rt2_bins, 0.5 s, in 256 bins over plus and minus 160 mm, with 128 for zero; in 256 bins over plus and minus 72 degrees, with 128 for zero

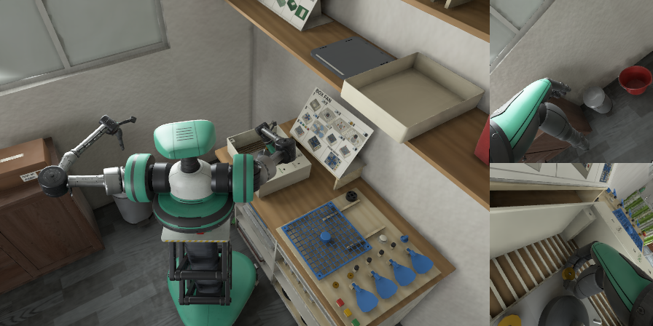R 501 -387 810, 1 1 -100, -58 -82 -2, 16, tips 12 31 124, 24 63 125, 6 61 124, -10 40 59, -21 40 53. L 365 405 1095, 0 0 -100, -91 -42 0, 96, tips 15 12 123, 21 -106 124, 4 -106 125, -13 -107 122, -28 -104 102. Base. Camera -839 -221 2271, 67 1 -74, 1 -100 -1

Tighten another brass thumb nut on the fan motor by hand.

0 128 128 128 127 128 170 196 121 105 136 130 141 132 129 137 131 128 128 129 128 127 129 128 128 128 128 128 128 0 128 128 128 128 128 128 128 128 128 128 128 128 128 128 128 128 128 128
